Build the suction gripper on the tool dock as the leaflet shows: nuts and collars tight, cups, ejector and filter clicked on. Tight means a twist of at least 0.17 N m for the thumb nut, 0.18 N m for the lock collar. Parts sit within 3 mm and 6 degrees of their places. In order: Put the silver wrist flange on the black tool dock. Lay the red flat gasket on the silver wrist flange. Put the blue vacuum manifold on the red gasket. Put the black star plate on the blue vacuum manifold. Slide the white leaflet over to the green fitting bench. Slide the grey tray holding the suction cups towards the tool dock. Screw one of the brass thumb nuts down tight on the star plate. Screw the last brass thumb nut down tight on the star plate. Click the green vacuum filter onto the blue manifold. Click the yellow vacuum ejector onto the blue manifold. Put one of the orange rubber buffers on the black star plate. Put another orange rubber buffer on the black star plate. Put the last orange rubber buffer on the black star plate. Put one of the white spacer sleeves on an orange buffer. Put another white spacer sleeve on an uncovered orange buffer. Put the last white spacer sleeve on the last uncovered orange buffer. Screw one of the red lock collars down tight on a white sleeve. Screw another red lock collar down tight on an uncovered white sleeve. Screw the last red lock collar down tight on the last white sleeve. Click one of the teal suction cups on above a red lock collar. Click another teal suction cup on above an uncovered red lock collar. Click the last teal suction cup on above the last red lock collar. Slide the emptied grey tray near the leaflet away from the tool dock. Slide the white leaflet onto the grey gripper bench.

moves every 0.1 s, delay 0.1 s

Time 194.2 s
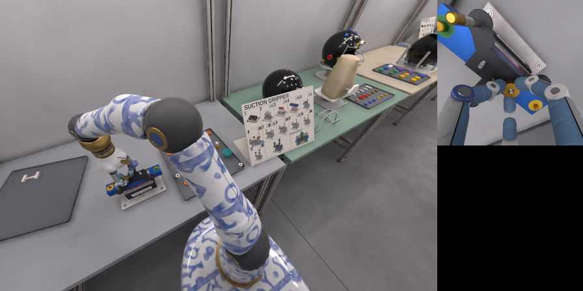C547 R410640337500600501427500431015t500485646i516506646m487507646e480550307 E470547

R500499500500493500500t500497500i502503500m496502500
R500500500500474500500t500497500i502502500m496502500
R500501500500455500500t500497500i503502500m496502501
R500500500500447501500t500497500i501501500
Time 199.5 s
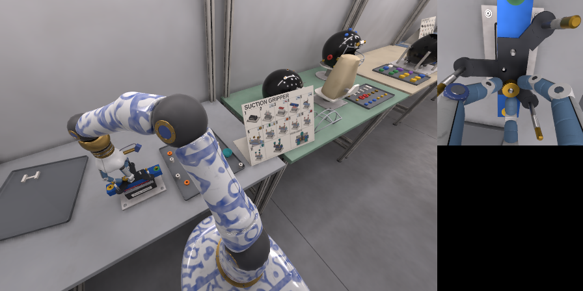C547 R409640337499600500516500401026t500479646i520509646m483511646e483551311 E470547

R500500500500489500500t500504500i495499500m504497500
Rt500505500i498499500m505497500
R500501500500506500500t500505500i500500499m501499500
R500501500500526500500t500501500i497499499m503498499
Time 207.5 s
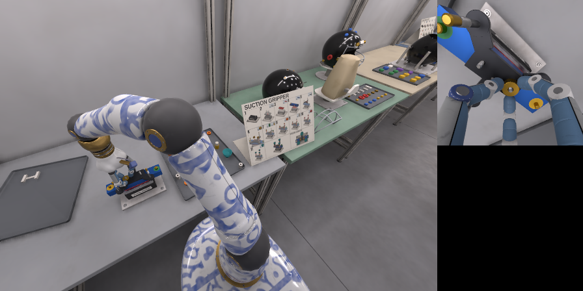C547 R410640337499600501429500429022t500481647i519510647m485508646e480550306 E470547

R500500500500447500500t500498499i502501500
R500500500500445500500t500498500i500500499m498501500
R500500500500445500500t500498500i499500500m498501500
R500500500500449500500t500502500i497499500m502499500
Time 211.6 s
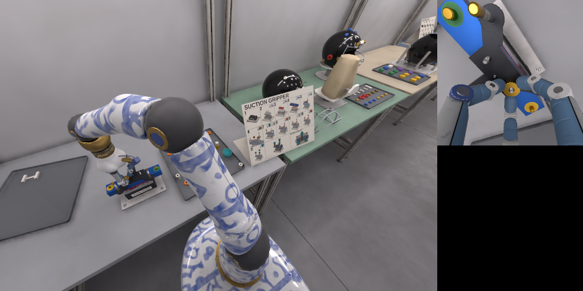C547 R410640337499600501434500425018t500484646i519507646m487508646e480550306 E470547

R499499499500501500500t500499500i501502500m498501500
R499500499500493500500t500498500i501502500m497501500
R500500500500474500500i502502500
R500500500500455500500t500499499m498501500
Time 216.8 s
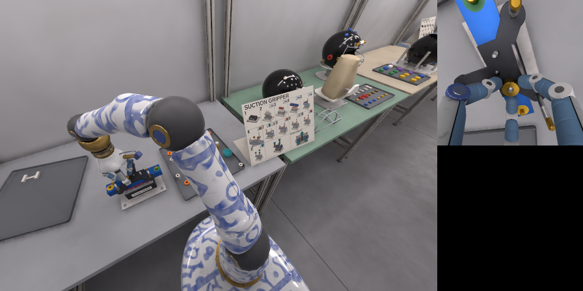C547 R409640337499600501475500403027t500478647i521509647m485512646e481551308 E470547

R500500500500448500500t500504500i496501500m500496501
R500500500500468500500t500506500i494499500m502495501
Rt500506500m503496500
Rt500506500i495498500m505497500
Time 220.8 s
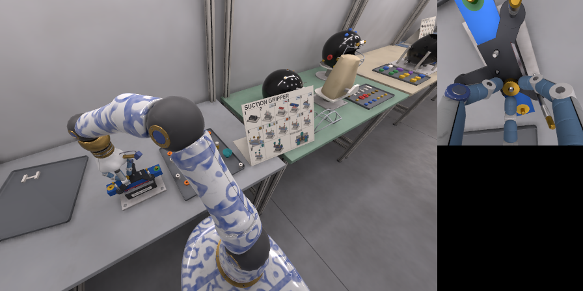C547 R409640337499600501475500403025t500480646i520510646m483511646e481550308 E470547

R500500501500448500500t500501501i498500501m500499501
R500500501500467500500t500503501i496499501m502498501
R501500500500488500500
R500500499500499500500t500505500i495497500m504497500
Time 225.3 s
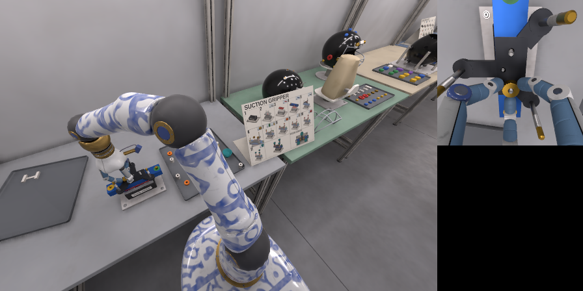C547 R409640337499600500502500400022t500482646i517510647m484509647e482551310 E470547

Rt500505500i496497500m504498500
Rt500505500i495497500m505497500
R500502500500501500500t500501499i498499499m501499499
R501502500500505500500t500510495i487493493m512493493
R501503500500510500500t500520489i475485484m524486484
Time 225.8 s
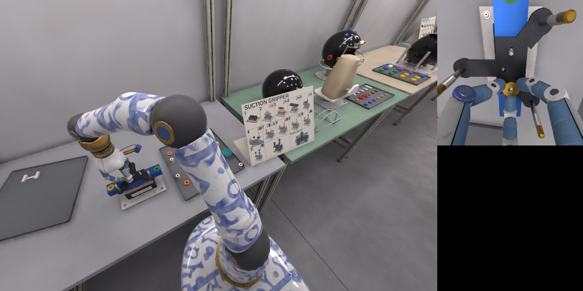C547 R409640337499600500501500400018t500484647i516509648m486508647e482551310 E470547

R500501501500512500500t500526485i470482477m530483477
R500501501500510500500t500523486i471482478m528484479
R501501501500506500500
R502500500500503500500
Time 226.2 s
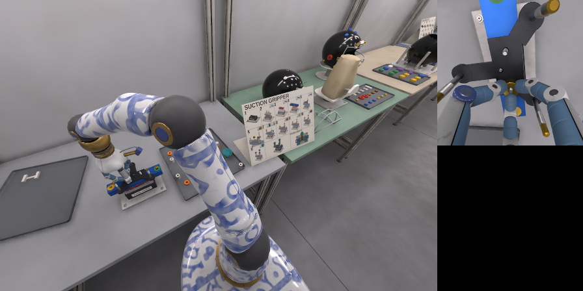C547 R409640337499600500486500401009t500487645i512509646m491506645e481551309 E470547

hold
hold
hold
R503501501i480478481
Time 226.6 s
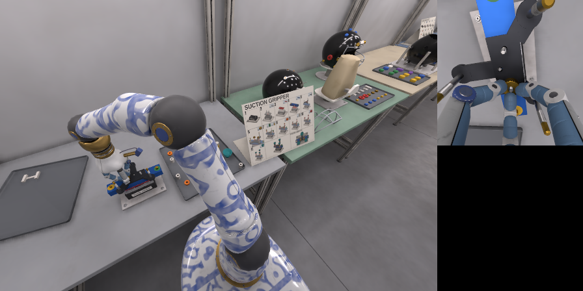C547 R409640337498600501484500401007t500487646i504513644m493505644e482551309 E470547

R503501501500503500500
R503501501500508500500
R503501501500511500500
R503501501500512499500
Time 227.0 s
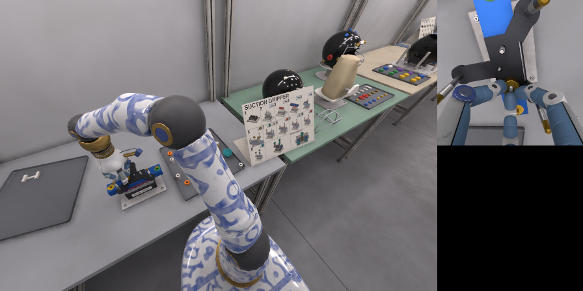C547 R409640337498600500479500402007t500487646i505513644m493505644e482551309 E470547

R503501501500510499500
hold
hold
R504501501501506500500i477479480m522484481
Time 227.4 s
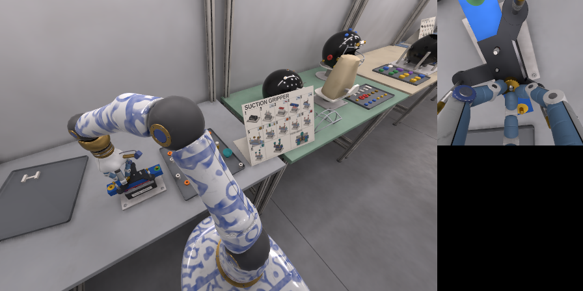C547 R409640337498600500468499405008t500487646i506513645m494506644e481551309 E470547

R504501501501511500500
R504501501501512499500
R504501501500512499500
R504502500500508500500t500523487i475480479m521483481
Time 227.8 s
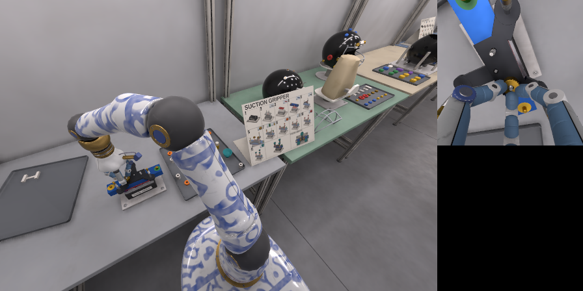C547 R409640337498600500458500409008t500487646i507512645m495506644e481551308 E470547

hold
R505502500
Ri473481478m519482481
Rt500518491i479485485m516487487
Rt500506497i492495496m505495496
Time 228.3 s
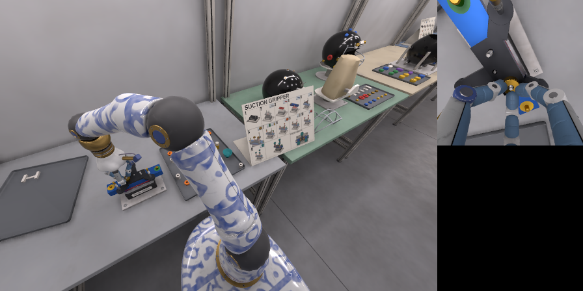C547 R409640337498600500452499412008t500487646i508512645m495507644e481550308 E470547

Rt500499500i501500500m499500500
R504502500501501499500t500499500i502500500m499500500
Rt500498500i504499501m498501500
Rt500497499i505499500m497500499
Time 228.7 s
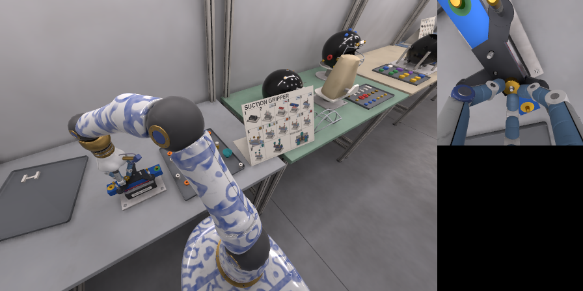C547 R409640337499600501452500412015t500484647i509515646m492509645e481550308 E470547

Rt500494500i507500500m492502500
Ri507498500m491501500
Rt500496501i506498501m493500501
Ri504498501
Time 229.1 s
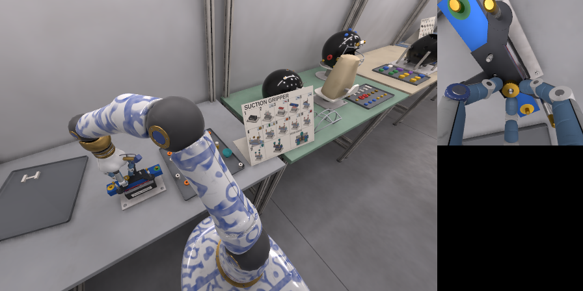C547 R410640337499600501451500413025t500479646i516514646m483511645e481550308 E470547

hold
Rt500499500i502499500
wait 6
R499491500t500499500i501500500m499501500
R499479501t500498500i503501500m497501500
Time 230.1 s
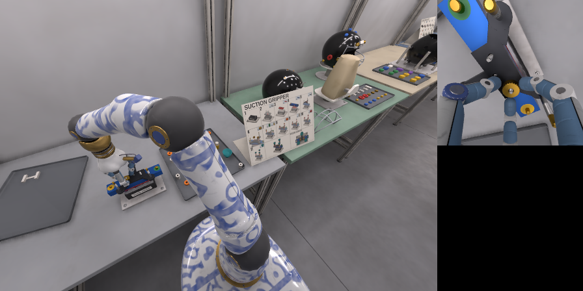C547 R410640337499600501451501413029t500477646i519512646m481511646e481550307 E470547

R501469503500501500500
R505465506500503500500
R513474515500506500500
R521485523500510500500
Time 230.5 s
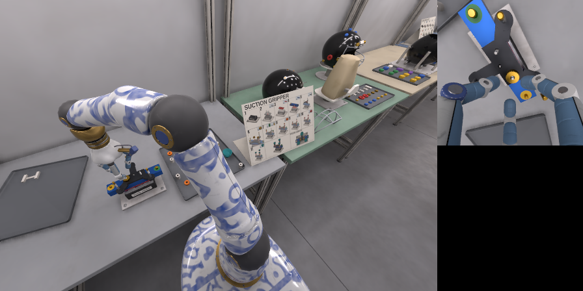C547 R410628339499600501450500414034t500475646i522513646m478512646e483548306 E470547

R525494528500512500500
R527499530500513500500
R527501530500513500500
R527501529500513499500
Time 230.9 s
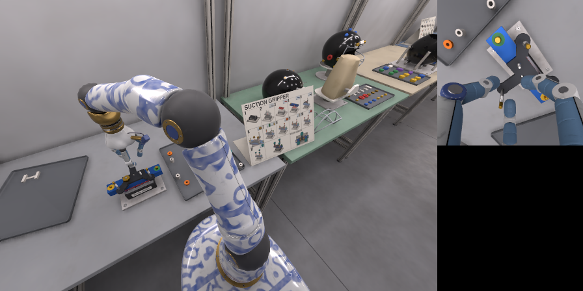C547 R421625350499600501436500423034t500475646i522513646m478512646e489546307 E470547

R526500531500513499500
R525501531500513500500
R526505530500512500500
R526508529500512500500
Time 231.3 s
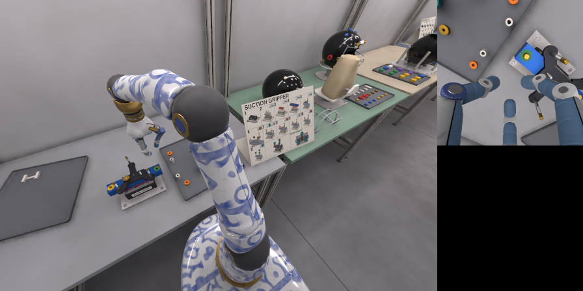C547 R432625363499600501422500438034t500475646i522513646m478512646e492547310 E470547

R526512529500512500500
R526515528500511500500
R526518526501511499500
R525519526501511499500
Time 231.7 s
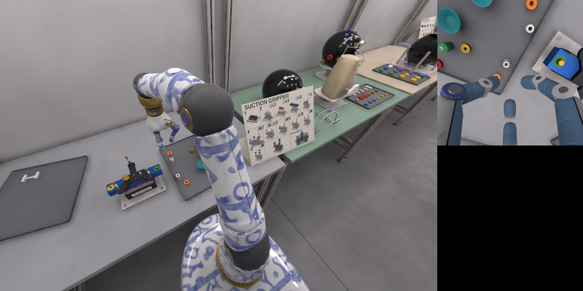C547 R444630376499600501412499452034t500475646i522513646m478512646e494548315 E470547

R524521524500510500500
R523524524500510500500
R521527522501510500500
R519530520501509500500e497510514
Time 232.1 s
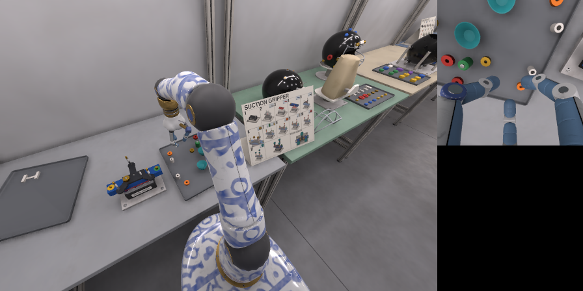C547 R455640387500600501406500467034t500475646i522513646m478512646e495551321 E470547

R517532517501508500500
R513533513501507500500
R509527508
R506518504500502500500
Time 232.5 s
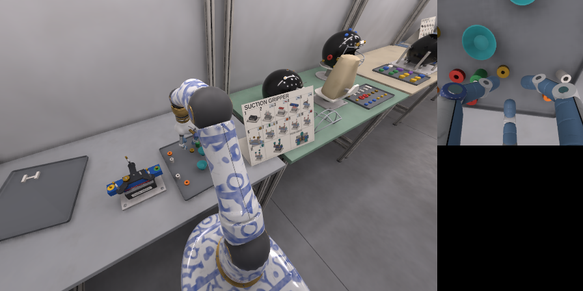C547 R462654394500600501402500479034t500475646i522513646m478512646e495556328 E470547

R503508501
R501502500
hold
hold
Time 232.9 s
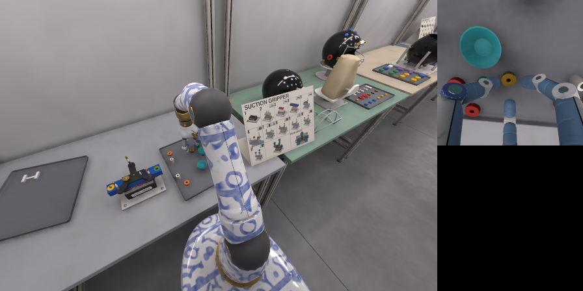C547 R464659395500600501402500481034t500475646i522513646m478512646e494558330 E470547

R501502499
R502505499
R502507500
R502509500
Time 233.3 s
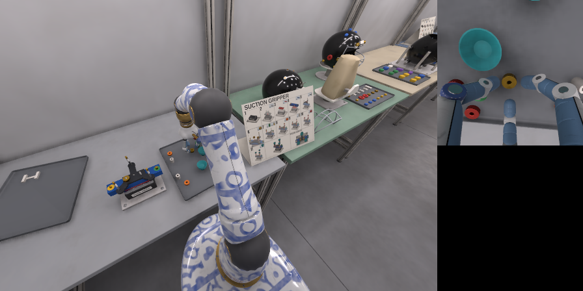C547 R464660395500600501402500481034t500475646i522513646m478512646e495558330 E470547

R502510500
R501509500
R500507500
R500505500
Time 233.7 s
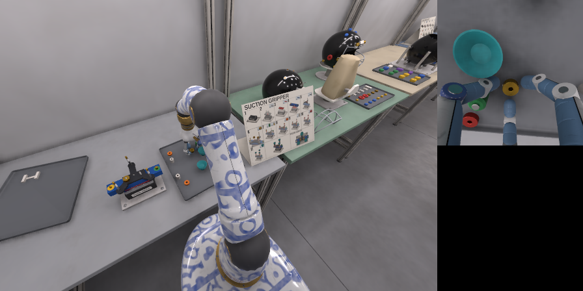C547 R465664395500600501402500481034t500475646i522513646m478512646e494559331 E470547

hold
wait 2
Rt500504500i496498500m504498500
hold
Rt500504500
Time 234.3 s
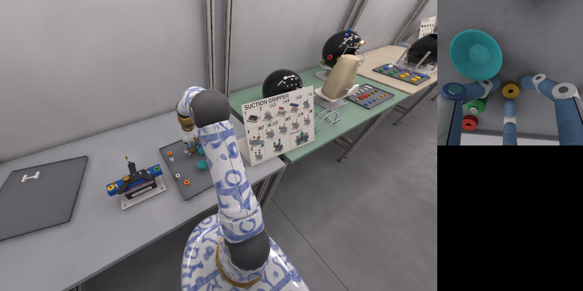C547 R465665395500600501402500481033t500476646i522512646m479512646e494560332 E470547

Rt500504500i496498500m504498500
Rt500504500m504498500
Rt500504500i496498500
Rt500505500i496498500m504498500
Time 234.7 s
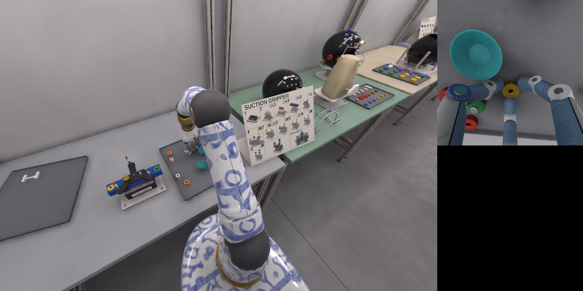C547 R465665395500600501402500481023t500481646i517510646m483510646e494560332 E470547

Rt500501499i498499499m502499499
Rt500505497i494496496m507496496
Rt500507496i491494495m510494495
hold
hold
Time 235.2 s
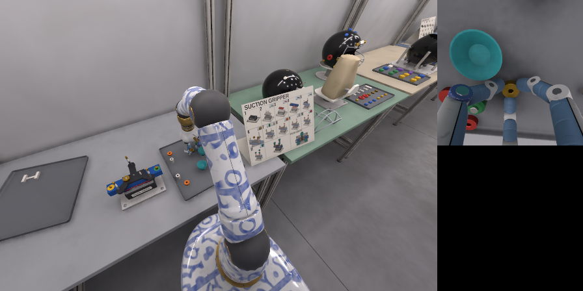C547 R465665395500600501402500481019t500483646i516509646m485509646e494560332 E470547

R500490500m508495496
R499479500
R498470497500497500500
R495465494500494500500
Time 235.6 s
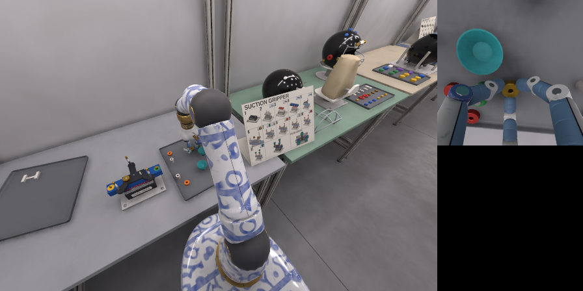C547 R465661395500600501402500481019t500483646i516509646m485508646e495558330 E470547

R492463492500490500500
R490465490500487500500t500509497i490494495m510494495
R487466487500485500500t500510496i488493494m512493494
R485469484499484499500m512493493
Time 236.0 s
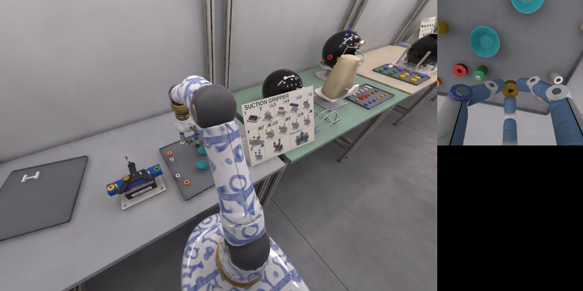C547 R461645392499600502406500467019t500483646i516509646m485508646e497553324 E470547

R482473481499484499500t500509495i489494494m511493494
R481475479500485500500t500510495i488493493m512493493
R479478478500485500500i488493494
R476482478499485500500i488492494
